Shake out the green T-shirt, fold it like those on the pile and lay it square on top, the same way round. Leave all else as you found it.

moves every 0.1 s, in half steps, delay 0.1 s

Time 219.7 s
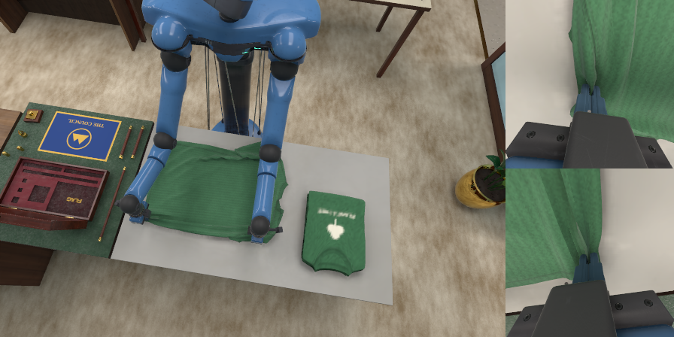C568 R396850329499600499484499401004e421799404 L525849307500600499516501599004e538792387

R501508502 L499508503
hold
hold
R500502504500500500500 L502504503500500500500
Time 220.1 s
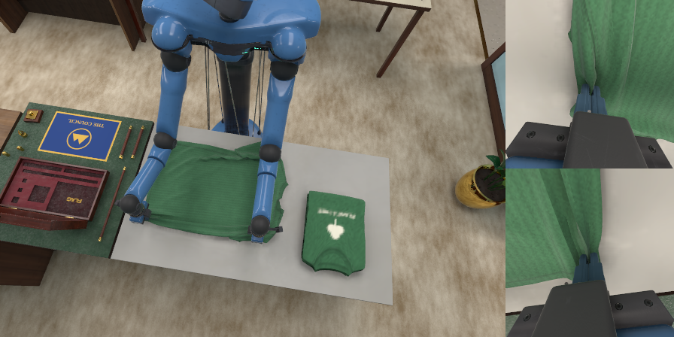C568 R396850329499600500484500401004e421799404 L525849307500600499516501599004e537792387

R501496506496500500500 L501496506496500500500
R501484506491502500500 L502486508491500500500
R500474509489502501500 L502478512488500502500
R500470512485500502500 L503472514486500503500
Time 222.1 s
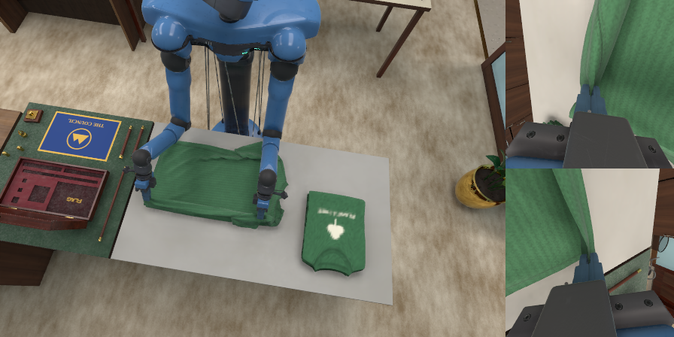C568 R398835348492586449486449415004e431820441 L529835327491586449513551585004e544819426

R503510521486500503500 L505508520487500501500
R503508517489500501500 L503508517489500501500
R501506511494500501500 L501506511492500502500
R500502504 L501504506
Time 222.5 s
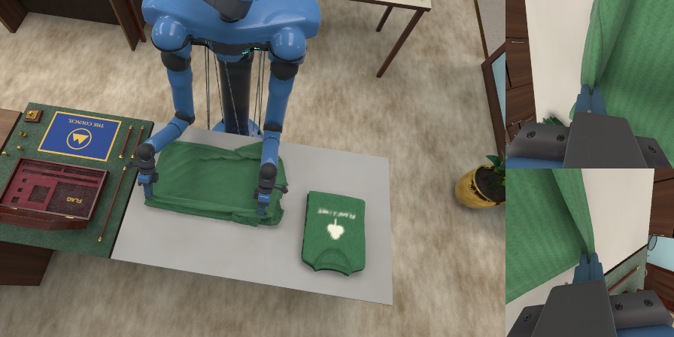C568 R399837352491581442487441420004e435823451 L529837331490581442513559580004e545822437

hold
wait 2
L500498500
hold
L499498498
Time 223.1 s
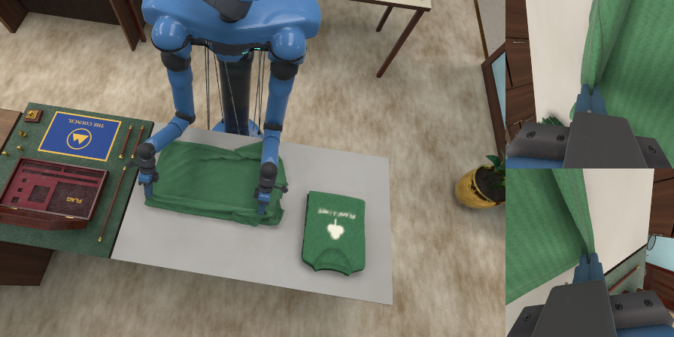C568 R399837352490581442487441420004e435823452 L530837331490580441513560579004e546822438

hold
hold
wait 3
R502500503496500500500 L502500503497500499500
R501502506494500501500 L501502506496500500500
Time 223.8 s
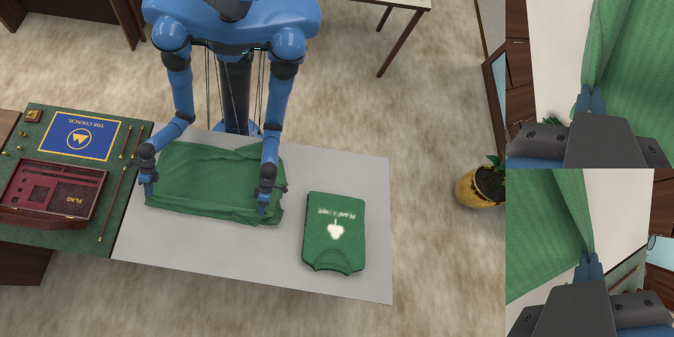C568 R399837352490580441487440421004e436823453 L529837331490580441513560579004e546822439

R501504511492500502500 L501502511492500502500
R501504513489500501500 L503504514489500501500
R502504515487500501500 L503508517487500501500
R503508517488500502500 L503508517487500501500
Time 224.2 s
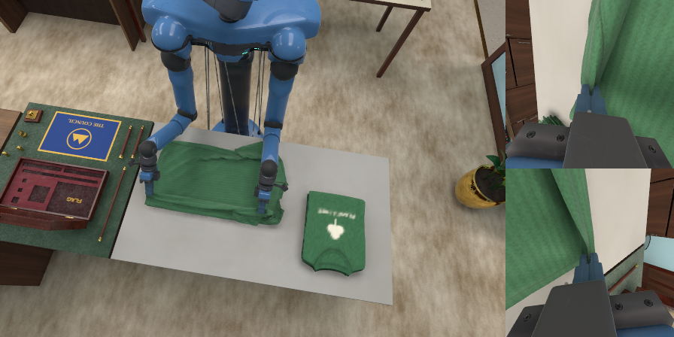C568 R399838355490576436487435425004e439823460 L530838334490576436512565575004e547823446

R503510517488500502500 L504508519488500502500
R503508517485500502500 L504510519488500502500
R503510517485500502500 L504510519485500502500
R504512516488500502500 L502512520485500502500
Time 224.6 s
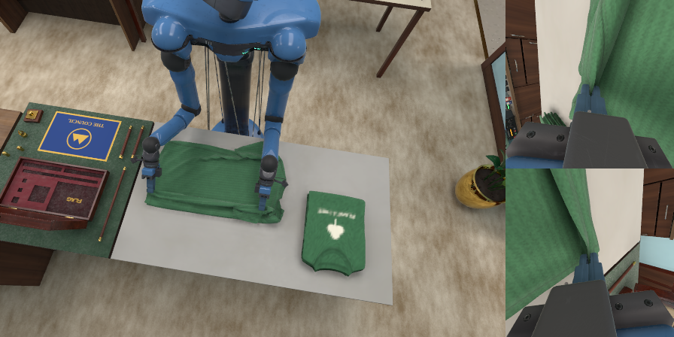C568 R400840358489569429488428432004e443823469 L531840338489570429511572569004e548823456

R503512517488500502500 L502512520488500502500
R502512515488500502500 L503510517489500501500
R501510511492500502500 L502508512492500502500
R501506506494500501500 L502506508494500501500
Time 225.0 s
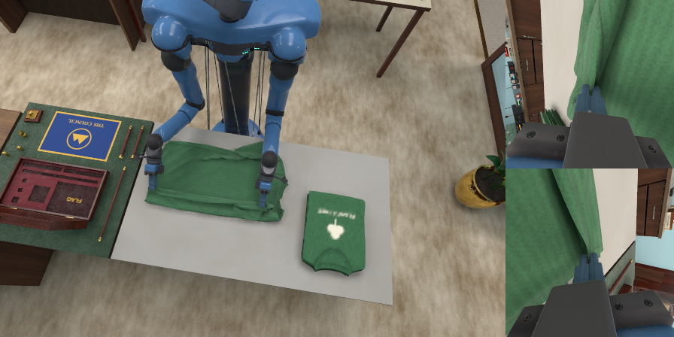C568 R401843362488562423490422438004e447822475 L531843342488563423510578562004e549823465

L502504503
hold
hold
L500498500
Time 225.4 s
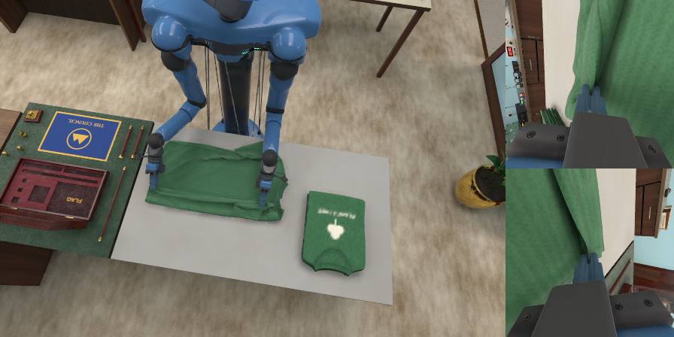C568 R401844362488561422490421440004e448822476 L531843342487562422510579561004e549823466

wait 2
R500498500500500500518 L500500500500500500518
hold
R500500500
hold
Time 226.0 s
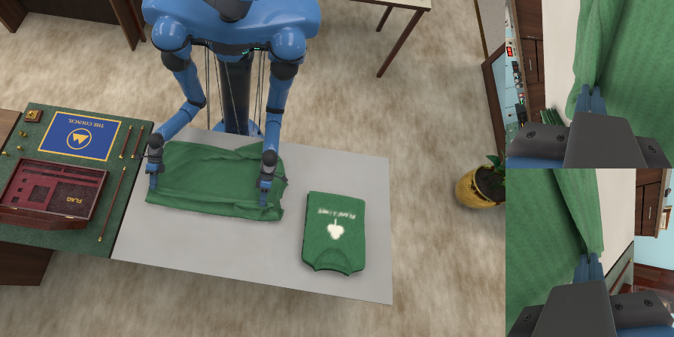C568 R401843362488561422490421440004e448822476 L531843342487562422510579561016e549823466

hold
hold
hold
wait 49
R501498511502500499500 L501496511
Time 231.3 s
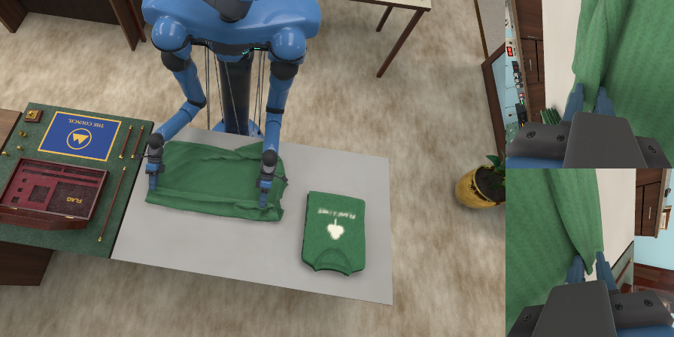C568 R401843362488561422490421440022e448822476 L531843342487562422510579561022e549823466

R503494521504500500500 L503494521503500501500
R506490531504500500500 L506492531504500500500
R507488537506500499500 L507490537506500499500
R507486537511500499500 L505484536511500499500
